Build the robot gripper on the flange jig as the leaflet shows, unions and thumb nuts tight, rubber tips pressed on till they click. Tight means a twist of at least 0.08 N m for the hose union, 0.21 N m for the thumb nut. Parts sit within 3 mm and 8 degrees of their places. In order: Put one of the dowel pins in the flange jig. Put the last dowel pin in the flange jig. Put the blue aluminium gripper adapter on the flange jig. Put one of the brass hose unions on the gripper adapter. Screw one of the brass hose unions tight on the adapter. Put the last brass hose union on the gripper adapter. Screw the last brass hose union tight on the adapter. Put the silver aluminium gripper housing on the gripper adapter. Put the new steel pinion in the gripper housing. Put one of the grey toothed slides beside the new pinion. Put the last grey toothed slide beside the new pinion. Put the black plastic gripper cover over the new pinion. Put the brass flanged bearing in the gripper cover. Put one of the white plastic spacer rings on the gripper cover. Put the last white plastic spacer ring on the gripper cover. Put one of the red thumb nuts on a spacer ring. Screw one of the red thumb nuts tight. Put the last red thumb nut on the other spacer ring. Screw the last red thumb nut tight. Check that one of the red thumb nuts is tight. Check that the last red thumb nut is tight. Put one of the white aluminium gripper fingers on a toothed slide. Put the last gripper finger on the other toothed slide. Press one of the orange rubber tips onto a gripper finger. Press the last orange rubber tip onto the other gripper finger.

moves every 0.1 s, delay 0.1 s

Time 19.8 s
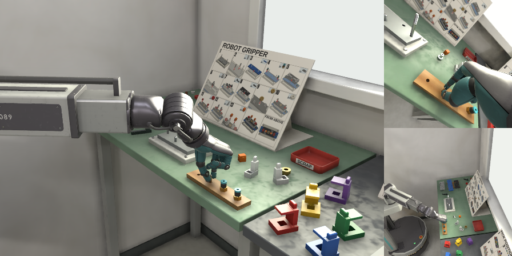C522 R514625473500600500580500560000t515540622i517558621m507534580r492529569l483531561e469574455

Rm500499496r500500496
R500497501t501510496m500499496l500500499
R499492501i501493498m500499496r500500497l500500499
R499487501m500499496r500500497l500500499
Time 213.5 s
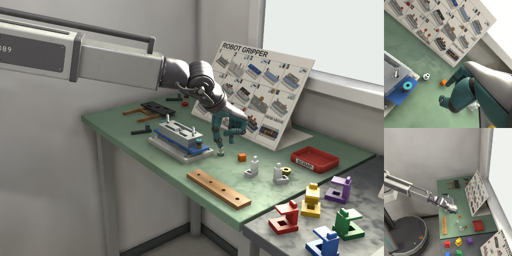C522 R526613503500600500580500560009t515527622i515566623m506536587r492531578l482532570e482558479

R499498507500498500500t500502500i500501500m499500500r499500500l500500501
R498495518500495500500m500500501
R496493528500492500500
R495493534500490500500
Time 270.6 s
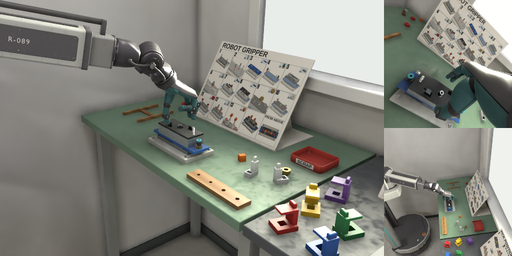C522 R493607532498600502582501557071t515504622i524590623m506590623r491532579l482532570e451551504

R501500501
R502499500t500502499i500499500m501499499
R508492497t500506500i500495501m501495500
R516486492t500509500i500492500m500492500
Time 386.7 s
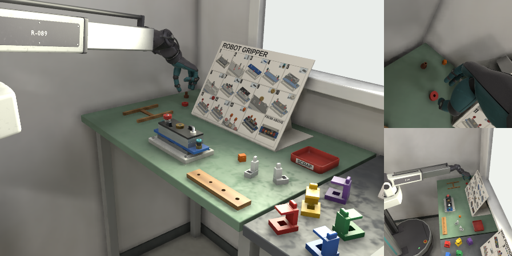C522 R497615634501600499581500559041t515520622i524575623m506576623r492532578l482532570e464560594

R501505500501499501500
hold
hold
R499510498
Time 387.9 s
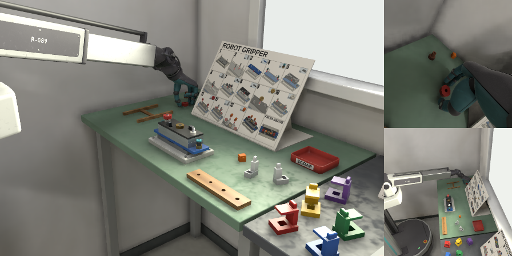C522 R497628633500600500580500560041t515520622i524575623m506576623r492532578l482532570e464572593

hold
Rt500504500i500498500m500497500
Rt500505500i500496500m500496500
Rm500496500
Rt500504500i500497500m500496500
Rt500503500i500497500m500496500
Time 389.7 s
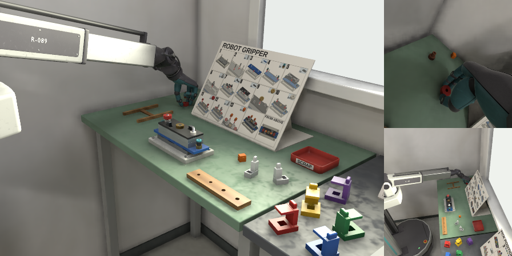C522 R497628633500600500580500560020t515529622i523564623m506565623r492531575l483531566e464572592

R500486499m500493497r500499496l501499496
R500484500t501513496i500494498m500492497r500499496l501499496
R501486500r500499496l501500496
Rr500499496
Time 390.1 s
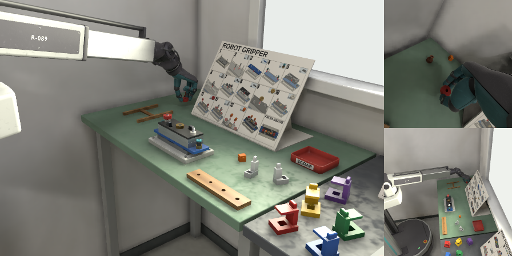C522 R497622633500600500580500560020t515529622i524563622m506565623r492529570l484530561e464566592

Rt501514495m500492497r500499496l500500498
Rr500499496l500500498
Ri499494499m499491497r500500496
Rt501515495l500501499 B496502500
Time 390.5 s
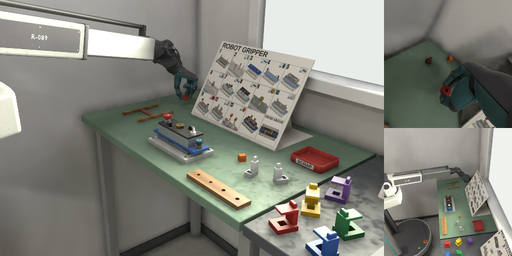C522 R497622633500600500580500560019t516530621i524563622m506565623r492528566l483530557e464566592

Rr500500497 B485506500
Rm500490496 B472511500
Rt501515495i498493498 B465515501
Rt501516495 B468514501
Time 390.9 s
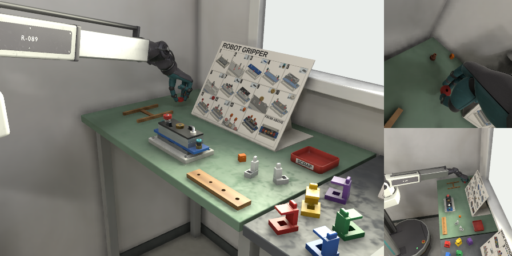C522 R487622627500600500580500560019t516530621i524563622m506565623r492528564l483531557e454566586

Rr499501498 B480508500
Rt501517494m500490496
hold
hold
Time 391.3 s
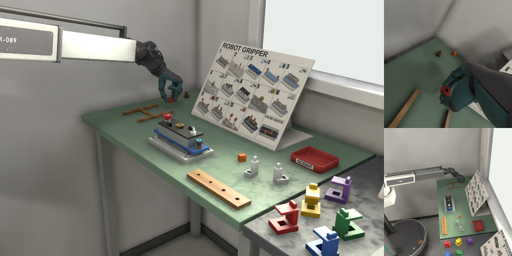C522 R483622624500600500580500560019t515530622i523563622m506565623r492529564l483531556e450566584

hold
hold
hold
hold
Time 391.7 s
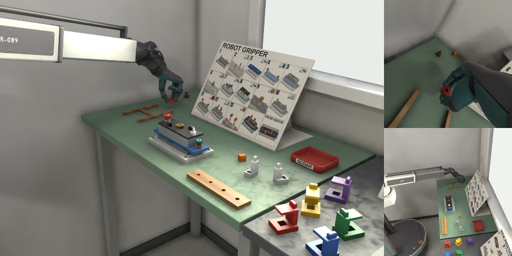C522 R483622624500600500580500560019t515530622i523563622m506565623r492529564l483531556e450566584

R502489494500497500500
R504479485500493500500
R507478469500486500500
R510481455500480500500
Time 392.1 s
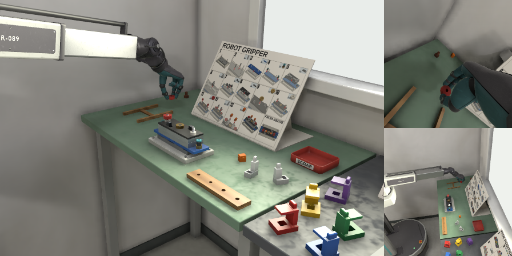C522 R484615618500600500573500569019t515530622i523563622m507565623r492529564l483531556e452560575

R511485446500475500500
R512488444499472500500
R513489446499471500500
R512490449500470500500
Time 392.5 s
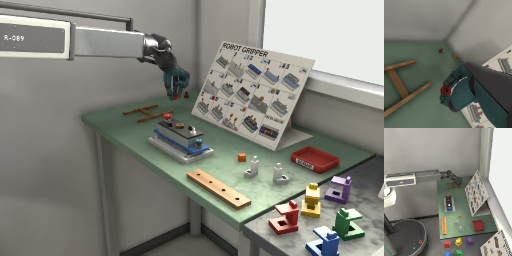C522 R489609592502600500536500593019t515530622i523563622m507565623r492529564l483531556e463555550

R511490453500471500500
R512489454500470500500
R512489455499470500500
R511490455499470500500t500517494i500494499m499489496
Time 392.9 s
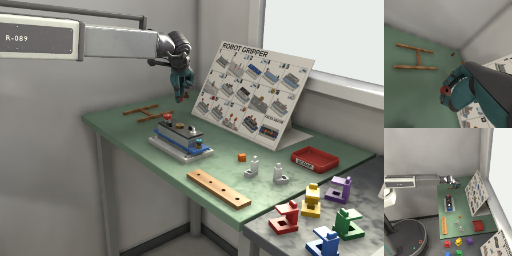C522 R493604572503600501492500600019t515530622i523563622m507565623r492529564l483531556e476551532

R510492455499471500500
R510492454499471501500
R511491451499470501500
R512491450500470500500
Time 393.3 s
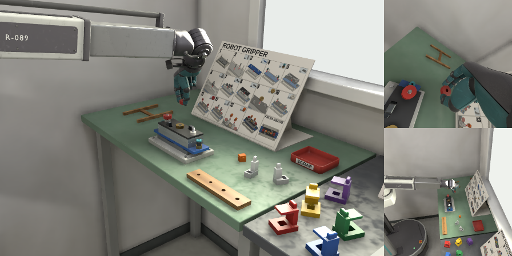C522 R497600552504600503451500587019t515530622i524563623m506565623r492529564l483531556e489547518

R512491449500471500500
R512492448499472501500
R511494448498474501500
R510496451499478500500
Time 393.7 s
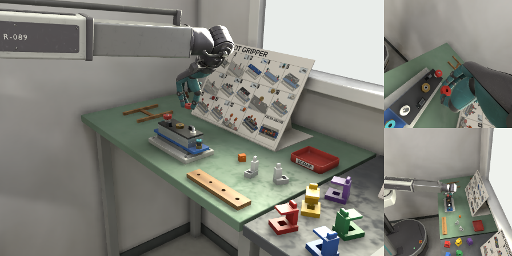C522 R501597533503600505423499564019t515530622i524563623m506565623r492529564l483531556e500545506

R508503458499483500500
R506510468498487500500
R504515481498492501500
R502517492
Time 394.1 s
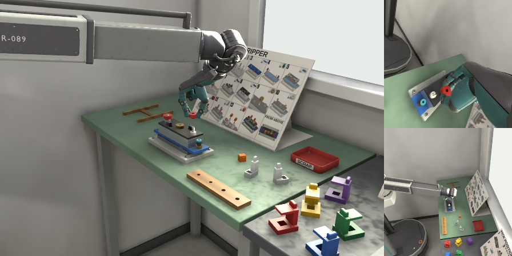C522 R503600519502600505412500548019t515530622i524563623m506565623r492529564l483531556e505547498

R501512498499499500500
hold
hold
hold
hold
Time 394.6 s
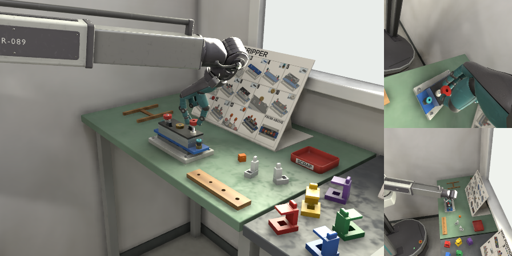C522 R503603518502600504412500547019t515530622i524563623m506565623r492529564l483531556e505550498

hold
R500500501
hold
hold
R500500501
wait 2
R499502501500500502500
R498503501499500503500
R499504500
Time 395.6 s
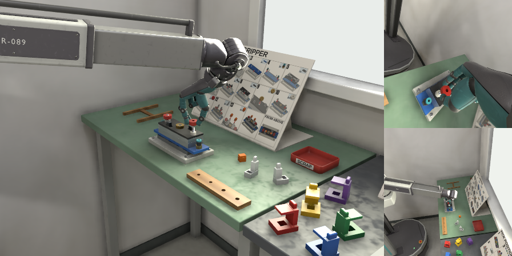C522 R503604518500600504412498547019t515530622i524563623m506565623r492529564l483531556e506551498

R500503500500500501500
R500503500
hold
R500502500
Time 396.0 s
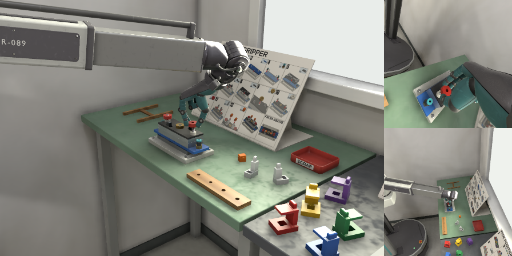C522 R503605518499600504412497547019t515530622i524563623m506565623r492529564l483531556e506552498

R500503500
hold
hold
hold
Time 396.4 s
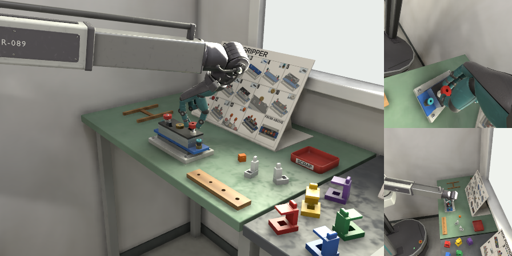C522 R503606518499600504412497547019t515530621i524563622m506565623r492529564l483531556e506552498

R500502501
R500504501t502517495m500488495
R500505501
R500504500
R500502500500501500500
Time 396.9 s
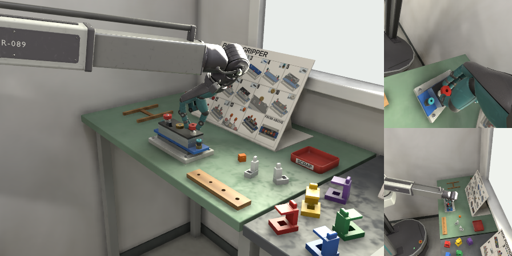C522 R503608518499600504412497547019t515530622i524562622m506564623r492529564l483531556e506554498

R500501501500503500500
R500501501500512500500
R499501501500524500500
R499501501500539500500
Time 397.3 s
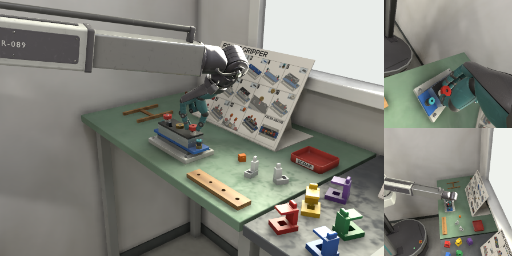C522 R503608518500600504422498563019t515530622i524562622m506564623r492529564l483531556e504554494

R499501501500550500500
R499501501500555500500
R499501501500557500500
R499501501500558500500
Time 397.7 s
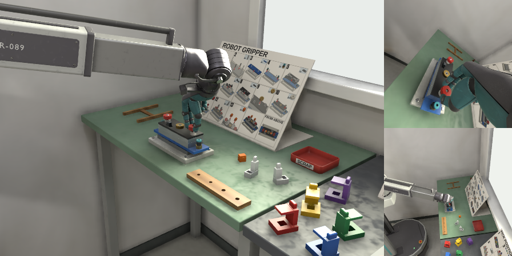C522 R502608518501600502478498598018t515530622i524562622m506565623r492529564l483531556e485553483

R499501501500557499500
R500501501500555499500
R500501501500553499500
R500501501500550499500
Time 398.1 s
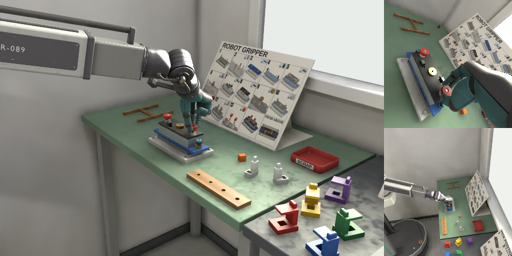C522 R502608519502600500557499582018t515531622i524563623m506566623r492529564l483531556e464553486

R500501502500547499500
R500501502499546499500
R501501502499548499500
R501501501499550499500
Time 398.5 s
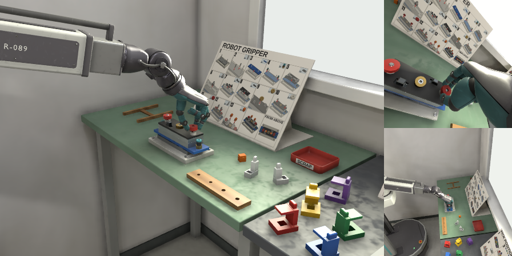C522 R503608519501600499596499527018t515531622i524563623m506566623r492529564l483531556e455552499

R501501501499553499500
R502501501498556499500t502515494i498493498m499486494
R502501500498557500500
R501501500499557500500
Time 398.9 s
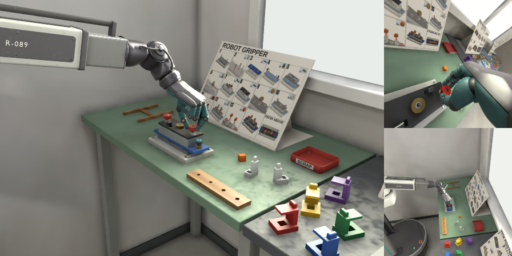C522 R503608519500600497587498450018t516531622i524563623m506565623r492529564l483531556e459553519

R501501500499557500500
R501501500499557501500
R501501500499557501500t499517494m500489495
R501500500499553501500
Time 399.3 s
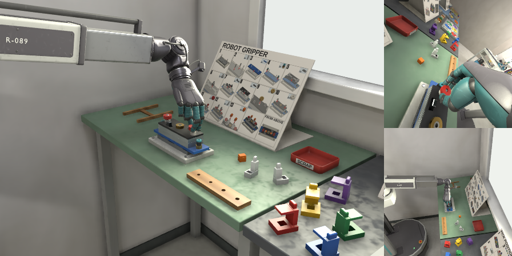C522 R503608519499600498511499401018t517530622i524563622m506564622r492529564l483531556e478554532

R500500500499534502500
R500500500499513502500
hold
hold
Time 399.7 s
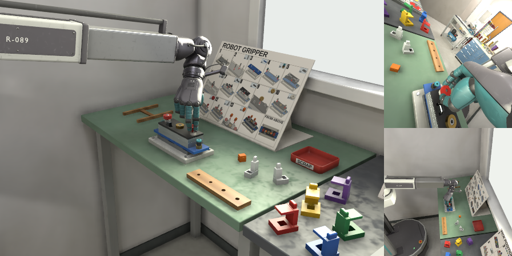C522 R503608519497600498481498402018t516530622i524563622m506565622r492529564l483531556e487554533

R499497500501500498500t500513496i499496499m499491497r500500499
R498495500502499497500t500504499i500499500m500497499
R498495500502496498500t500499500i500501500m500501500r499500500l499500500
R498496500501490499500r499500500l499500500
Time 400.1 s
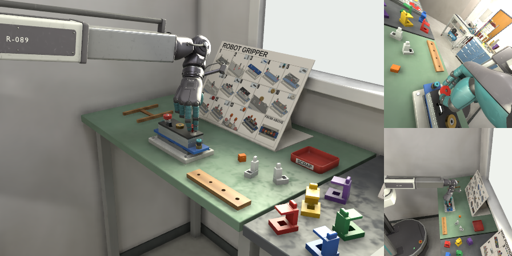C522 R503607519499600500483500401021t516528622i524564623m506565623r492529564l482531556e484553532

R499498500500472499500m500501500r500500499l501500500
R500500500500453500500t499500500i500501500m500501500r501500500l501500500
R500500500500444500500t499498500i500503500m500503500
R500500501500442499500t499497499i500503500m500503500
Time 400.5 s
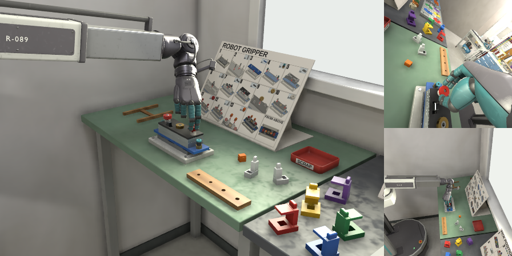C522 R503607518499600500531501405024t516527622i524566623m506566622r492529564l482531556e469552527

R500500501500441499500
R500500501501442499500t500498500i500502500m500502500r499501506l500499505
R500500501501442499500i500502500l500500509
R500499500501442499500l500500506
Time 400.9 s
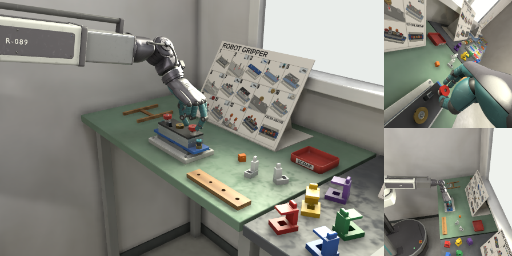C522 R503607519498600500592501461030t516524622i524569623m506570622r492529567l482530559e456551510

R501499500501445499500i500501500m500501500r500501503l501500505
R501499500502450499500t499500500i500501500r500501503l500502507
R502499500502452499500r500501503
R502499499501452500500r500501503
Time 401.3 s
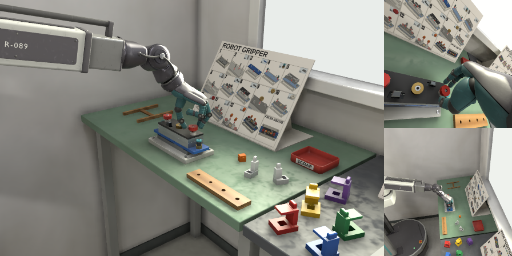C522 R503607519499600499593501537032t515524622i524570623m506571622r492531574l482531567e458551493

R502499500501450500500r500500502
R502499501502446500500r499500502l500501502
R502499501502443500500
R501499501502441501500r500500501l501500501
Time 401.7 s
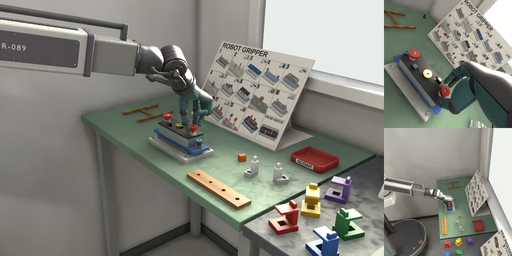C522 R503607519500600499542501591032t515524622i524571623m506571623r491531577l481532570e474551484

R501500501501441501500
R501500500501442501500
R501500500500441501500
R501501500500441501500
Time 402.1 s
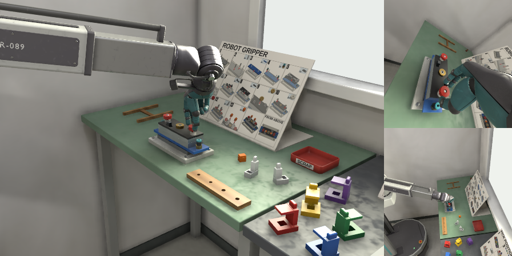C522 R503607519501600500458501591032t515524622i524571623m506571622r492531578l482532570e496552489

R501502501500442502500
R501503501499442501500
R501503501499449501500
R501501501499471501500
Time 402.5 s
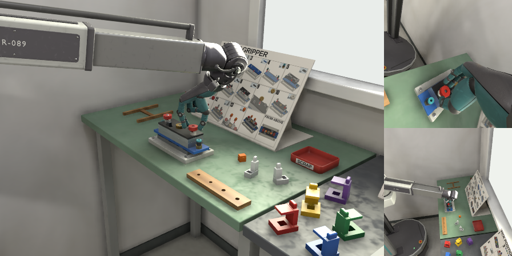C522 R503608519501600501404501528032t515524622i524571623m506571623r492531578l482532570e508553507

R501500501499490501500
hold
hold
Rt500502500m500498500
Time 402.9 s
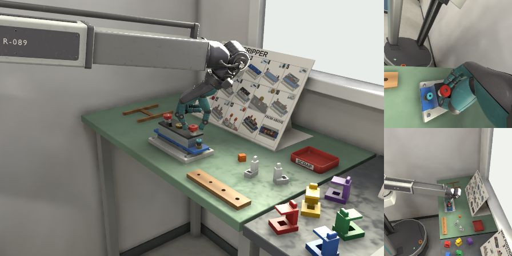C522 R503608519500600500401500512032t515524622i524571623m506571623r492531578l482532570e508554509

R499500500500501500500t500505500i500497500m500496500
hold
R500500501500502500500t500504500m500496500
R501501501500508500500t500499500i500497500m500496500
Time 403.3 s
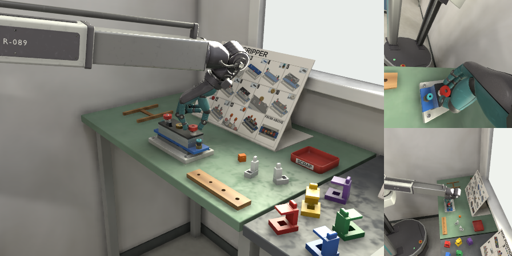C522 R503608519500600500401500514026t515527622i524568623m506567622r492531578l482532570e508554509

R501501501500518500500
R500501500499534500500i500497500m500501500
R500500500500548500500t500502500i500501501m500499500
R500500500500555500500t502514496i499496499m500494498r500499498l501500499
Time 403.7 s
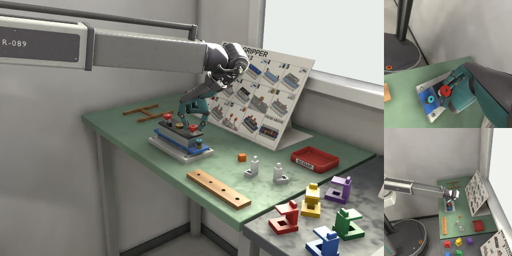C522 R503608519500600499418500557025t515526622i524566623m506565623r492531578l482532570e505554498

R500500501500557500500t503526491i498490497m499487495r500499496l501499496
R500500501501558499500t504528488i498488496m499486494r500499496l502499496
R500499501501558499500t504525490i499491497m499488495r500499496l502499496
R499499501500557499500t504523491i499491498m500489496r500499496l502500496
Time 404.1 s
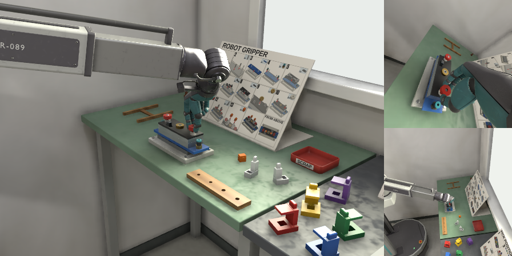C522 R503608519499600499488501599019t514529621i523564622m506563622r492530574l483531566e488553485

R499499501500557499500r500499496l501499496
R499499501500557499500t503521492i499491498m500490496r500499496l501499496
R499499500500556499500t503519493i499492498m500490496r500499496l501500496
R499499501500553498500t503517494i499493498m500492496r500499496
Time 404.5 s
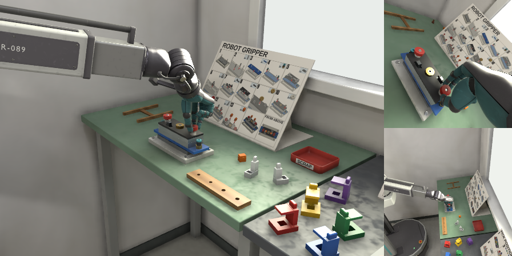C522 R503608518498600500566502575019t514530621i524564623m506564623r492529570l484530560e466553486

R499499501499549498500t503515496i499494499m499492497r500499496
R499499502499547499500t503514496r500500496l500500498
R500500502499548499500t503513496
R500500502499551499500t502511496i499494498r500500497l500501499
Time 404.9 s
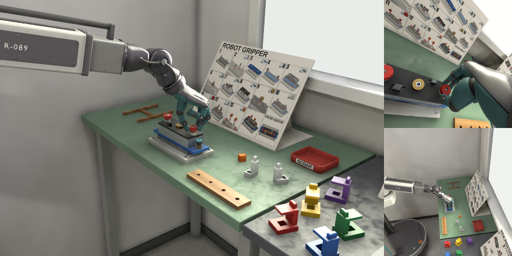C522 R503608518498600501599502513019t514530622i524565623m506564623r492528566l483530557e456552499

R500500501498554499500t502510497m500493498r500500497
R501500501498556499500
R501500501498557499500t502512496m500492497
R501499501499557500500t502515495i499493499m500492497
